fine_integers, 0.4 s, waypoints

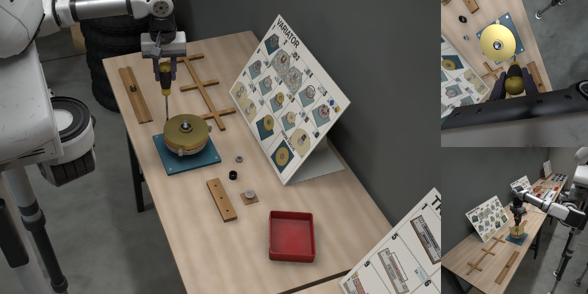R 536 272 1082, 0 0 -100, -97 25 0, 31. Base. Camera 248 -831 1982, 26 64 -72, 93 -36 3
53635,27175,108156,19243,-24780,3,3089,0,0,0

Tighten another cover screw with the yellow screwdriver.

53504,27270,107854,6551,-30739,-30,0,-1,5,2
